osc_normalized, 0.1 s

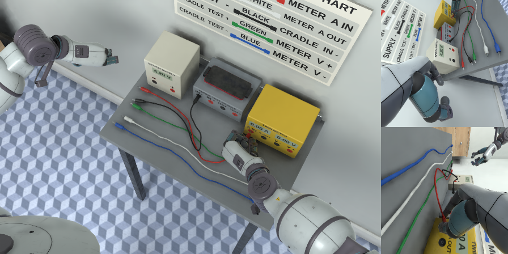R 703 -119 41, 83 3 -56, -1 100 5, 4, tips 21 41 153, 24 76 155, 9 54 92. L 678 395 140, 43 24 -87, -49 87 0, 19, tips 24 -30 133, 26 -85 135, 9 -54 93. Base. Camera 156 -221 1290, 36 20 -91, 49 -87 0

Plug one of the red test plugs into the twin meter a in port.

[0.000, 0.000, 0.000, 0.000, 0.000, 0.000, 0.96, 0.004, 0.012, 0.000, -0.003, -0.010, 0.000, 0.000, 0.000, 0.000, 0.000, 0.000, 0.000, 0.000, 0.000, 0.000, 0.67, 0.000, 0.000, 0.000, 0.000, 0.000, 0.000, 0.000, 0.000, 0.000, 0.000, 0.000, 0.000]
